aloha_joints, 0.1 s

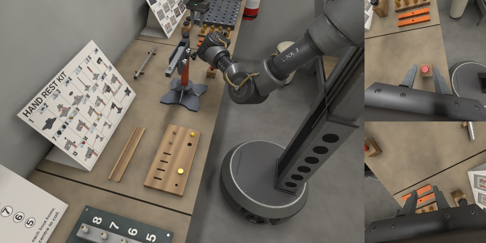R joints 89 23 -127 69 -54 11 -119, 602 -286 164, 0 0 -100, 98 -19 0, 40. L joints 29 5 -48 83 -59 -42 6, 449 -85 102, 12 -58 -80, -93 20 -29, 40. Torso joints 940. Base. Camera 295 856 771, 20 -61 -77, -95 -33 1
[0.502, 0.092, -0.842, 1.451, -1.035, -0.730, 0.105, 0.37, 1.545, 0.398, -2.218, 1.209, -0.942, 0.195, -2.069, 0.36, 0.940, 0.000, 0.000, 0.000]

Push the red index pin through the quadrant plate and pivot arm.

[0.563, 0.011, -0.834, 1.327, -1.159, -0.802, 0.267, 0.37, 1.545, 0.399, -2.217, 1.210, -0.942, 0.195, -2.068, 0.36, 0.940, 0.000, 0.000, 0.000]
